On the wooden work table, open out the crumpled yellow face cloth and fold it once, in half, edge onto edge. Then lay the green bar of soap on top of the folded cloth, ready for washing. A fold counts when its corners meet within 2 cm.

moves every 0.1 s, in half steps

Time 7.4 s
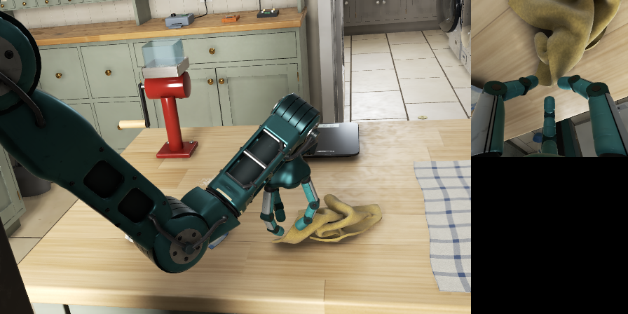C525 R510635458500600500533500405034t500472652i521512652m479512652e467601406

R498536500t500501501i502501501m498501501
R500534500t500501500i497498499m503498499
R500530500t500497502i506504503m494504503
R500522500
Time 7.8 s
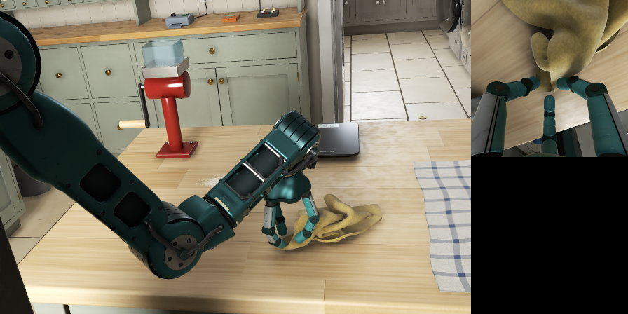C525 R510642458500600500533500405030t500475652i519511652m481511652e465603404

R500516500
hold
Ri502501500
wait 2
R500504500i502501501
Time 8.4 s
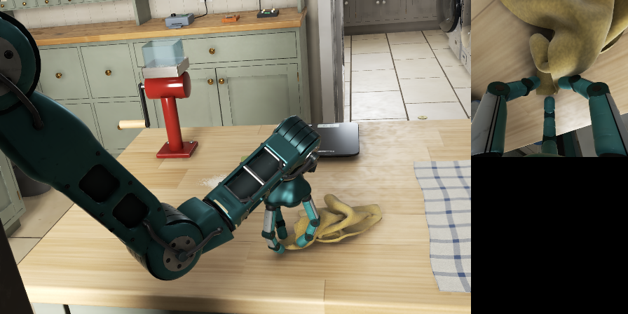C525 R510644458500600500533500405033t500475652i521512652m479512653e464603404

Ri503501501
hold
hold
R500504500t500503500i500500501m503498500
Rt500505500i497498501m505497500
